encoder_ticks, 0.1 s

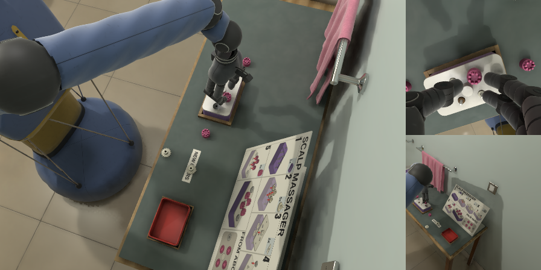R joints 128 -8 -119 91 -55 37 -66, 689 252 114, 0 -1 -100, -24 -97 1, 30, tips 0 -27 176, 15 25 178, -15 25 178. Torso joints 480. Camera 942 -239 1114, -23 30 -93, 87 48 -5
3506,1962,692,3086,1425,2468,1302,30,0,-27,176,15,25,178,-15,25,178,480

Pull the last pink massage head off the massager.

3504,1963,689,3090,1430,2463,1294,25,0,-26,176,15,24,178,-15,23,178,480
